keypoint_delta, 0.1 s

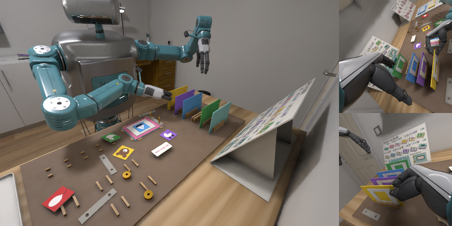R 8 326 718, 64 46 62, 71 -2 -71, 0, tips 15 40 123, 22 52 125, 3 52 126. L 165 200 790, 0 100 0, -9 0 100, 96, tips 15 12 123, 21 -106 124, 4 -106 125. Base. Camera 1230, 2 52 86, 100 -4 0

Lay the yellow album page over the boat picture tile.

R490468490500500499500500499t504519492i498487494m501491496 L500500500 B500500500
